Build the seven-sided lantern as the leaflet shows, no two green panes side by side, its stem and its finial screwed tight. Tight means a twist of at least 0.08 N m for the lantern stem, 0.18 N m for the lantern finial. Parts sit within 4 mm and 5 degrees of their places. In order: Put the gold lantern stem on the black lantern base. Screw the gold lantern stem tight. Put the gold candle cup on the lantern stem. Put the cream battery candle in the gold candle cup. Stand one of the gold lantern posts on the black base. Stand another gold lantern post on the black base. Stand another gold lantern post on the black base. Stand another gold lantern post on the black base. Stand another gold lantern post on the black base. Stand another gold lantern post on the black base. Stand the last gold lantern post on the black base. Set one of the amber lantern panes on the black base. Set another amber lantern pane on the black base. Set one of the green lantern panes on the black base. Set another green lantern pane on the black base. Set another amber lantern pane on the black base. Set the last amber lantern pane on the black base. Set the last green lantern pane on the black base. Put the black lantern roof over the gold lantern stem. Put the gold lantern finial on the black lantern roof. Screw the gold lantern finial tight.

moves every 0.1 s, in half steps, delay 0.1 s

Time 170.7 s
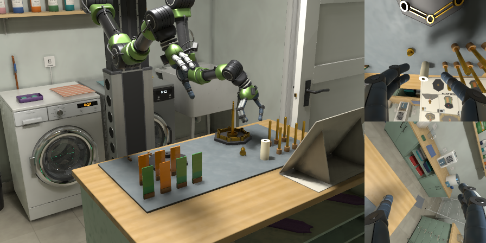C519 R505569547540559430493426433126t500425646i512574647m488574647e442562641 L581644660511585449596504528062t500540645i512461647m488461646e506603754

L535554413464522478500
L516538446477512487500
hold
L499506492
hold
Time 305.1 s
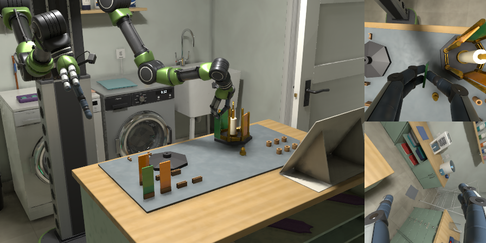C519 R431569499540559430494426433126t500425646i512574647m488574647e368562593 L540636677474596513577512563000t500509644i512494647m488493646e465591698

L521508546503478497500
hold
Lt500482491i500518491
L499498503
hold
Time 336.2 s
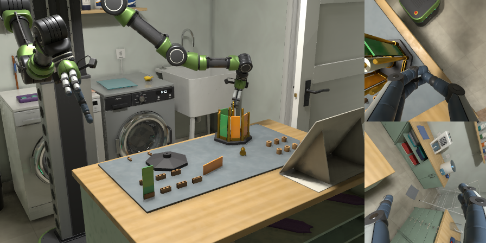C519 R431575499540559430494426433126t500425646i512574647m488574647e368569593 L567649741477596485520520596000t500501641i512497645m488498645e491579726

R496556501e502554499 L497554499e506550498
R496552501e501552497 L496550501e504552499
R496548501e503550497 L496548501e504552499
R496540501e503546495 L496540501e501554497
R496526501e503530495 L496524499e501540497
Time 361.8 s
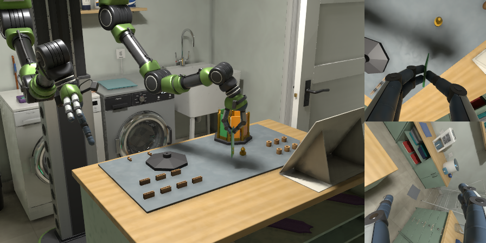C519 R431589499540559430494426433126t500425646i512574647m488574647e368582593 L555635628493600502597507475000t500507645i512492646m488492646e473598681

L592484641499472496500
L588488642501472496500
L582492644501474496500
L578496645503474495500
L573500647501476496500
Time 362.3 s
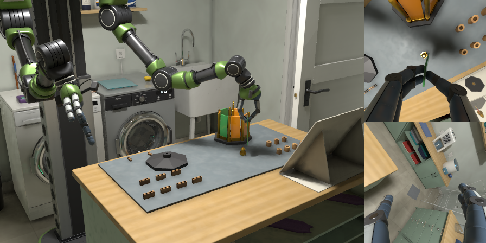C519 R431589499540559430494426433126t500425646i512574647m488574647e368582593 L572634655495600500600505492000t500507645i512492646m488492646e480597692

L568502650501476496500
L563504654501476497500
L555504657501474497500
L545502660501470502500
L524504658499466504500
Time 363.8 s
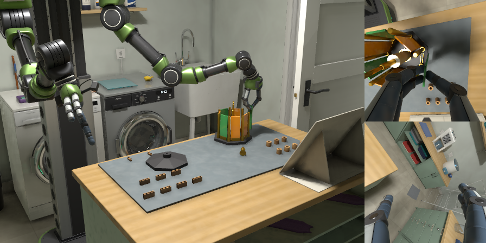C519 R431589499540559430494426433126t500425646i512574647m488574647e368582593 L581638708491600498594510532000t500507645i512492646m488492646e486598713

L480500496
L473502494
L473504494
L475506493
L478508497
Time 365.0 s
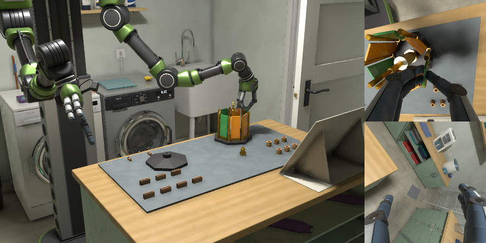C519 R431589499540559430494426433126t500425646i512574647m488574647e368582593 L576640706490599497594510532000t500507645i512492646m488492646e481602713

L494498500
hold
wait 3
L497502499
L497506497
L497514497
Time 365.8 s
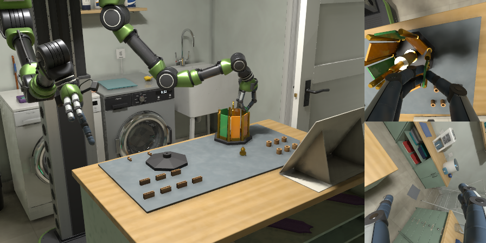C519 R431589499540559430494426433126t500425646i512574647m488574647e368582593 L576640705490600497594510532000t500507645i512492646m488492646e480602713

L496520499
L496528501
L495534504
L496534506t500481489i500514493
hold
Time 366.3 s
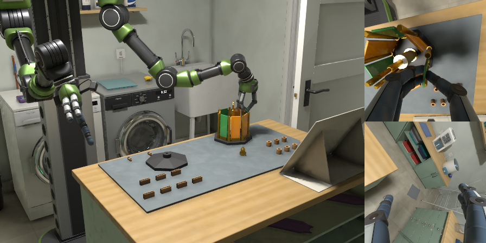C519 R430589499540559430493426433126t500425646i512574647m488574647e368582593 L576641704492600497595509531000t500506644i512492645m488492646e480602712

hold
hold
hold
hold
L493510511
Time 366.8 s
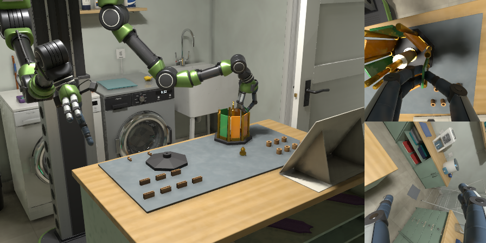C519 R430589499540559430494426433126t500425646i512574647m488574647e368582593 L576642704492600497595509531000t500505643i512490645m488491646e481602712

L495496510
L502486512
L512482511
L523482513
L529486512
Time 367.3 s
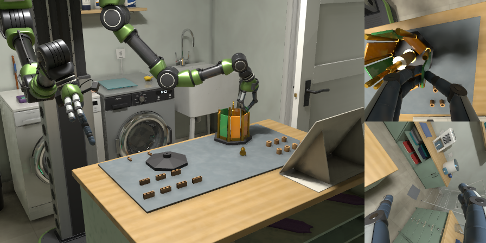C519 R432589499540559430494426433126t500425646i512574647m488574647e368582593 L578640707490599497594511532000t500505643i512490646m488491647e482601713

L524490509
hold
hold
hold
hold
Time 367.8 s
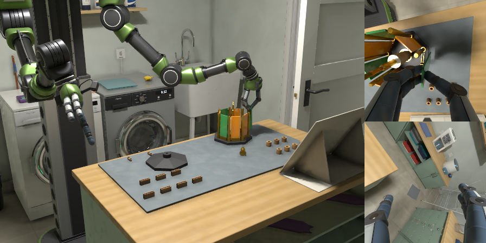C519 R431589499540559430494426433126t500425646i512574647m488574647e368582593 L581639707490599497594510532000t500505643i512490646m488491647e485598713

L496498501
L496498501496502501500
L499498503493502504500
L501498502490504508500
L503498503487504511500
L503498501488504508500
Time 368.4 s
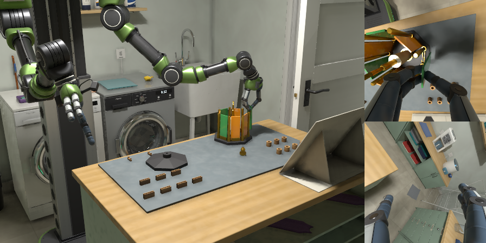C519 R431589499540559430494426433126t500425646i512574647m488574647e368582593 L581639707486599493594515529000t500505643i512490646m488491647e487597714

L501496502
hold
hold
hold
L489498497501500502500
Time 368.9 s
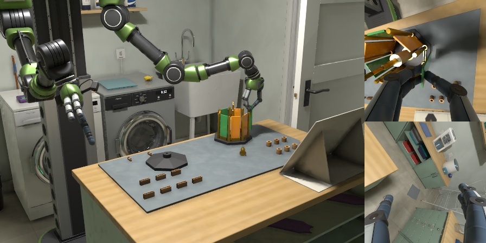C519 R431589499540559430494426433126t500425646i512574647m488574647e368582593 L582639707484598489594518528000t500505643i512490646m488491647e488595715

L482498495
L475500493
L472504492
L473506494
L477508495
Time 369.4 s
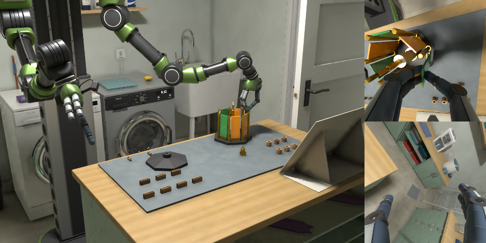C519 R431589499540559430494426433126t500425646i512574647m488574647e368582593 L577640706484598490594519528000t500505643i512490646m488491647e485598715

L484506497
hold
hold
hold
L496504501
L496510501
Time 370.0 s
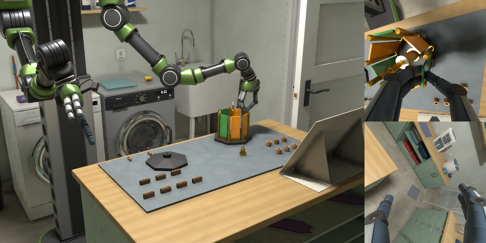C519 R431589499540559430494426433126t500425646i512574647m488574647e368582593 L576641706483598490594519528000t500505643i512490646m488491647e484600714

L494516502
L496518501
L496520501
L496520501
L496514501t500483491i500518492m500517492
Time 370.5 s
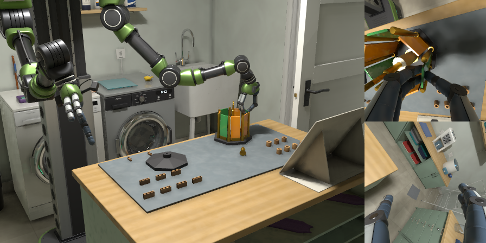C519 R431589499540559430494426433126t500425646i512574647m488574647e368582593 L576645706483598490594519528000t500505643i512490646m488491647e483600715

hold
hold
L497502499
hold
hold
Lt500491496i500509496m500509496
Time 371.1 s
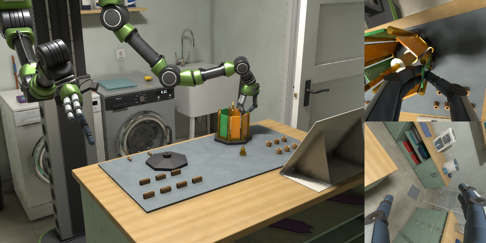C519 R431589499540559430494426433126t500425646i512574647m488574647e368582593 L576646706484598490594519528000t500505643i512490646m488491647e483600715

Lt500501500i500501500m500501500
Lt500502500i500499500m500499500
Lt500503500i500498500m500498500
Lt500503500i500496500m500496500
Lt500509501i500492500m500491500
Lt500518501i500484500m500484499
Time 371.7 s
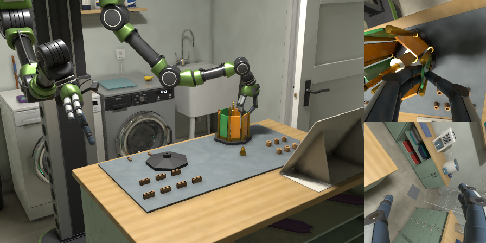C519 R431589499540559430494426433126t500425646i512574647m488574647e368582593 L576646705483598490594519528006t500510643i512487646m488487647e483600714

Lt500525502i500478501m500478500
Lt500520501i500482500m500482499
Lt500512501m500489500
hold
Lt500502500
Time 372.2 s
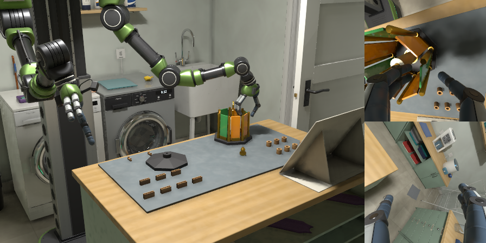C519 R431589499540559430494426433126t500425646i512574647m488574647e368582593 L576646705483598490594519528057t500537646i512463646m488464647e483600714

hold
L496496501t500501500
L496494501
L496494501
L501480502
L506454506
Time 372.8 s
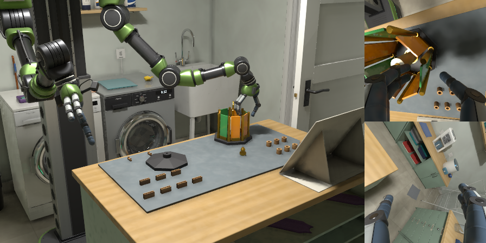C519 R431589499540559430494426433126t500425646i512574647m488574647e368582593 L576645706483598490594519528057t500538646i512463646m488464647e483600715

L515436489497510505500
L522434457495524512500
L507446418494538514500
L474466388494542513500
L437486375493542504500
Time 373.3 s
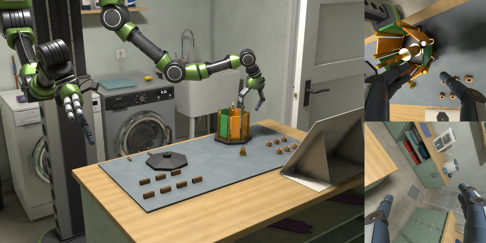C519 R431589499540559430494426433126t500425646i512574647m488574647e368582593 L577635693474596491596526508058t500538646i512463646m488464647e490593711

L404498378495538497500
L383508386496534493500
L372514398497530490500
L365522409498530488500
L363528416498528488500
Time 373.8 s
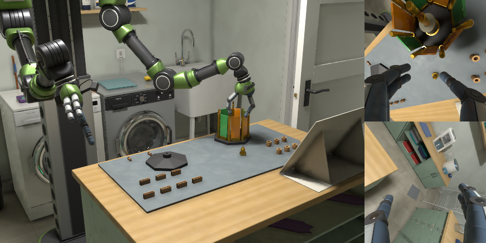C519 R431589499540559430494426433126t500425646i512574647m488574647e368582593 L554637670479598495597520485058t500538646i512463646m488464647e474606703

L359532422498528488500
L356532425498528488500
L352534426498528488500
L351532429501530489500
L351534429501530489500
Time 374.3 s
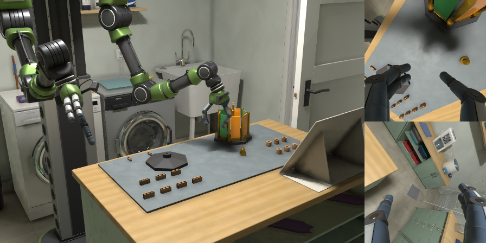C519 R431589499540559430494426433126t500425646i512574647m488574647e368582593 L525644655487599498593511466058t500538646i512463646m488464647e449618704

L356532431499532490500
L356534431499534490500
L354532434497534490500
L353534434497536490500
L354534438497538490500
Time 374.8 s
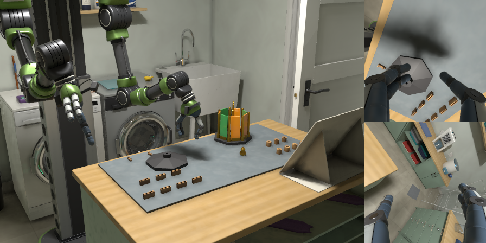C519 R431589499540559430494426433126t500425646i512574647m488574647e368582593 L496651640495600500583504444058t500538646i512463646m488464647e431623710

L371538447499538492500
L400540459499532492500
L435534475498524494500
L467522488
hold
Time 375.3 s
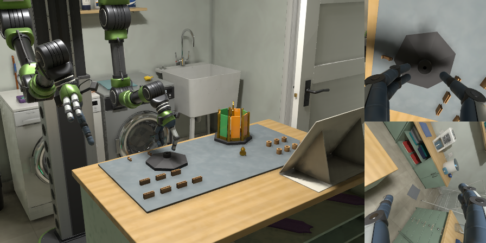C519 R431589499540559430494426433126t500425646i512574647m488574647e368582593 L480658633500600500572500430058t500538646i512463646m488464647e423624716

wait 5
L501500502
hold
hold
hold
L503516503502500499500
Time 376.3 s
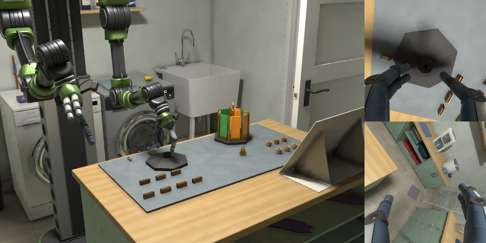C519 R431589499540559430494426433126t500425646i512574647m488574647e368582593 L480658633500600500571500430058t500538646i512463646m488464647e423624716

L506534506
L506546506
L504546505
L501532502
L499516503
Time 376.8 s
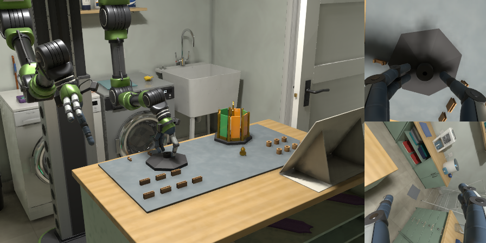C519 R431589499540559430494426433126t500425646i512574647m488574647e368582593 L481666633500600501571500430058t500538646i512463646m488464647e422624717

hold
hold
hold
Lt500496500i500504500m500504500
Lt500495500i500505500m500505500
Lt500495500i500505500m500505500
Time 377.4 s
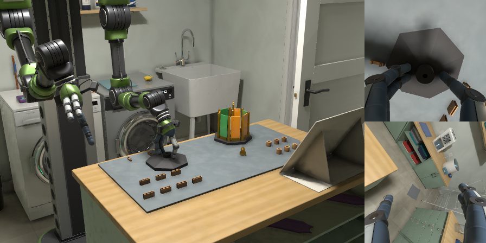C519 R431589499540559430494426433126t500425646i512574647m488574647e368582593 L481667633500600501571500430051t500534646i512466646m488467647e422624718

Lt500495500i500505500m500505500
Lt500495500i500505500m500505500
Lt500495500i500505500m500505500
Lt500495500i500505500m500506500
Lt500495500i500505500m500506500
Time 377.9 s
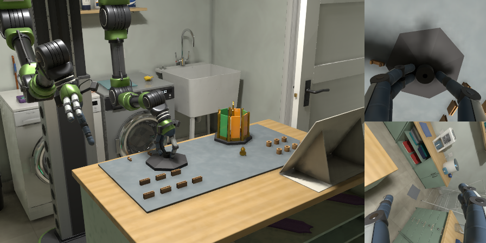C519 R431589499540559430494426433126t500425646i512574647m488574647e368582593 L481667633500600501571500430036t500527646i512473646m488474647e422624718

Lt500495500i500505500m500505500
Lt500495500i500505500m500506500
Lt500499500i500505500m500506500
Li500505500m500501499
Li500505500m500500499
Lt500489496i500505498m500508497
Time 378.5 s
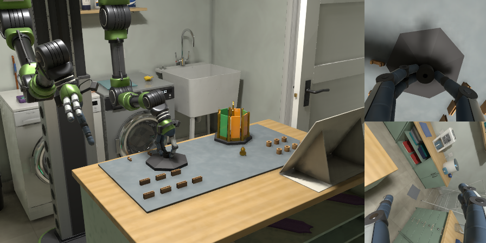C519 R431589499540559430494426433126t500425646i512574647m488574647e368582593 L481667633500600501571500430027t500523645i512480647m488479646e422624718

Lt500480493i500511496m500515496
L501494502i500512496m500515496
L501486502i500512496
L501474502m500515495
L498464501t500482493i500513495m500517494
L498456501t500480492i500515495m500519494
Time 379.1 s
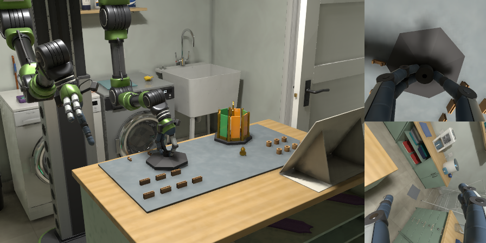C519 R431589499540559430494426433126t500425646i512574647m488574647e368582593 L481664633500600500571500430026t500522645i512480646m488479647e422624717

L498452501t500482493i500513495m500517494
L499464503t500480492i500515494m500519493
L499478503t500478491i500517494m500521493
Lt500477490i500518493m500521492
hold
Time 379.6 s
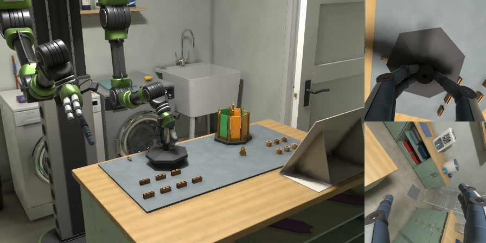C519 R431589499540559430494426433126t500425646i512574647m488574647e368582593 L481658633500600500571500430025t500522645i512480646m488479647e423624716

hold
L526484515500492500500
L554470531499480498500
L588452551499468498500
L611440563499460496500
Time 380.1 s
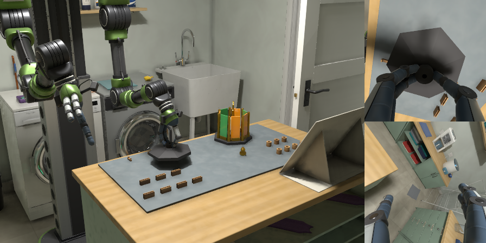C519 R431589499540559430494426433126t500425646i512574647m488574647e368582593 L488654637501600500577500436025t500521645i512480646m488479647e425624715

L626434571499454496500
L633430574499452496500
L634426576499452496500
L631418580496454495500
L628412585498454494500
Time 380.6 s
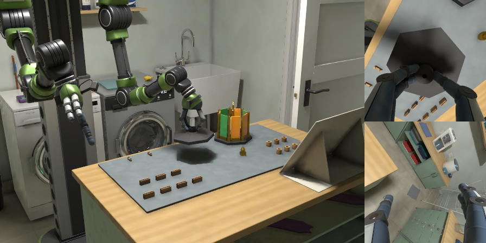C519 R431589499540559430494426433126t500425646i512574647m488574647e368582593 L517639653503600499594497467025t500521645i512480646m488479647e436622708

L624406590500454494500
L617404595503454495500
L608404600503454495500
L603408610503456497500
L601418618504456499500
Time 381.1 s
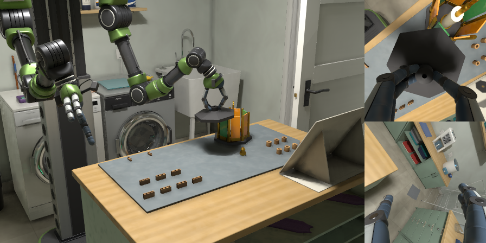C519 R431589499540559430494426433126t500425646i512574647m488574647e368582593 L538622671506600500600494495025t500521645i512480646m488479647e454617704

L601440629501454504500
L600462634499454509500
L587486627495456512500
L569502608494462513500
L540520571494474508500
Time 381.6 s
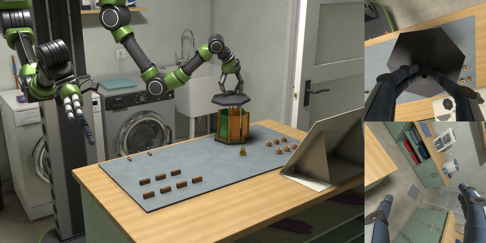C519 R431589499540559430494426433126t500425646i512574647m488574647e368582593 L559616698498600499596502528025t500521645i512480646m488479647e472608708

L516536537
L501546510500494500500
L496548501
L497534497
L497518499
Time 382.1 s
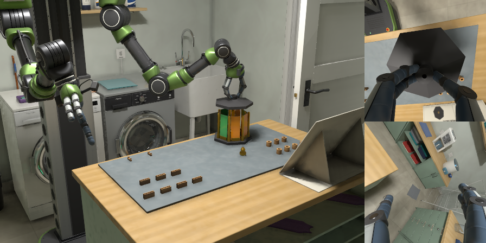C519 R431589499540559430494426433126t500425646i512574647m488574647e368582593 L560624701497600498595503532025t500521645i512480646m488479647e471609711

hold
hold
hold
hold
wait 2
L496494499t500478491m500522491
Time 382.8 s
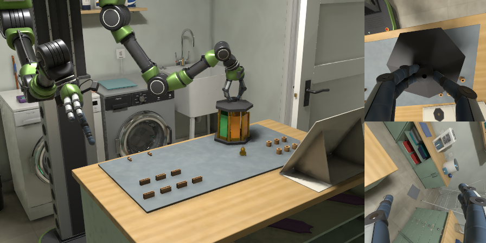C519 R431589499540559430494426433126t500425646i512574647m488574647e368582593 L560625701497600498595503532025t500521645i512480646m488479647e470610711

hold
hold
hold
L494498502
L492498502
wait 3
L497502499
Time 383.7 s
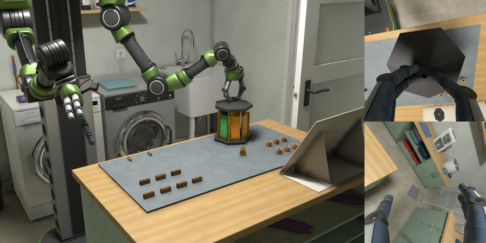C519 R431589499540559430494426433126t500425646i512574647m488574647e368582593 L559625701497600498595503532025t500521645i512480646m488479647e470610711

L497506499
L496514499
L494520500
L494526500497500499500
L496528501
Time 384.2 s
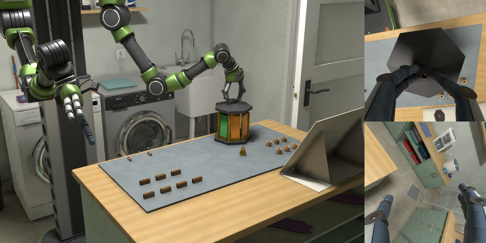C519 R431589499540559430494426433126t500425646i512574647m488574647e368582593 L559628701497600498595503532025t500522645i512481646m488479647e468611711

L496528501
L498526501
L496528499
L498530501501500502500
L498530501t500476490i500517494m500520493
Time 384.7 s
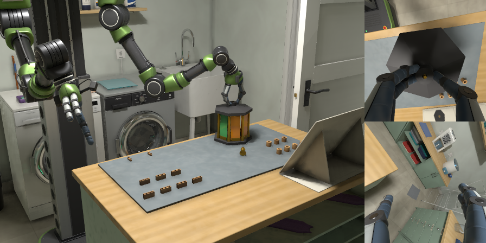C519 R430589499540559430493426433126t500425646i512574647m488574647e368582593 L559630701499600497595501532025t500522644i512481646m488479646e467611711

hold
hold
hold
hold
hold
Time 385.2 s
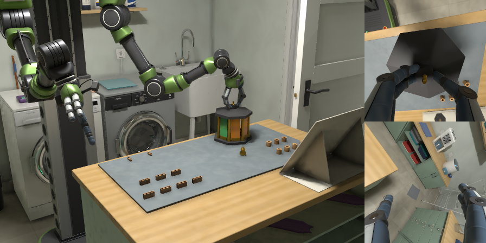C519 R431589499540559430494426433126t500425646i512574647m488574647e368582593 L559634701498600498595503532025t500522644i512481646m488479646e466612711

hold
L498500501t500488496i500509497m500511497
Lt500501500i500501500m500501500
L496500499t500502500i500499500m500499500
Lt500502500i500497500m500497500
Lt500503500i500496500m500496500
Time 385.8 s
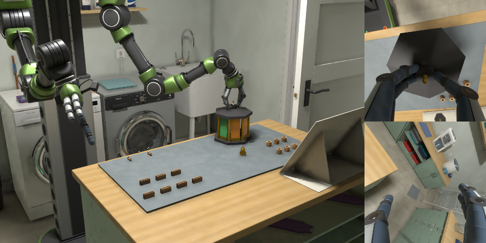C519 R431589499540559430494426433126t500425646i512574647m488574647e368582593 L559634700498600498595503532030t500525645i512479646m488477647e466612711

Lt500507500i500490500m500492500
Lt500515501i500485501m500487500
Lt500517501
Lt500508500
Lt500501500
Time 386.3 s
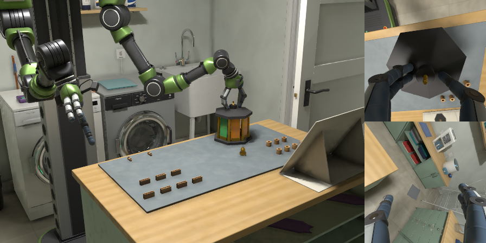C519 R431589499540559430494426433126t500425646i512574647m488574647e368582593 L559634700498600498595503532060t500541645i512464647m488464647e466612711

Lt500497500
L498496501
hold
L498496501
L498494501
L499492503
L499478503
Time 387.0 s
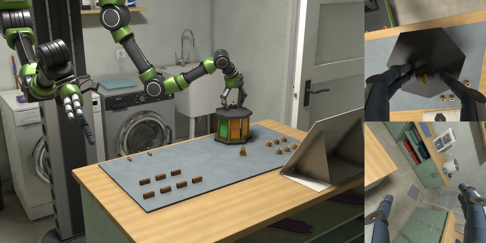C519 R431589499540559430494426433126t500425646i512574647m488574647e368582593 L559634700498600498595503532058t500538645i512463647m488463647e466612711

L499454503
L503446489499496498500
L512460465499486496500
L523488429497478497500
L533516395496472495500
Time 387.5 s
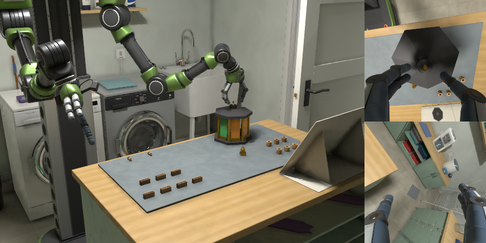C519 R431589499540559430494426433126t500425646i512574647m488574647e368582593 L561627696499600497593502538058t500538645i512463647m488463647e470609709

L536538371496468495500
L530554358498468494500
L518570360499468498500
L501586367500466500500
L490600379503466501500
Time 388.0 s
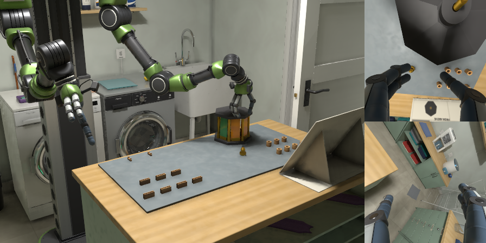C519 R431589499540559430494426433126t500425646i512574647m488574647e368582593 L568641666501600496580502560058t500538645i512463647m488463647e475603696

L481608390505466503500
L479604408505470503500
L480592433504476501500
L487568460504484501500
L490538482502490499500
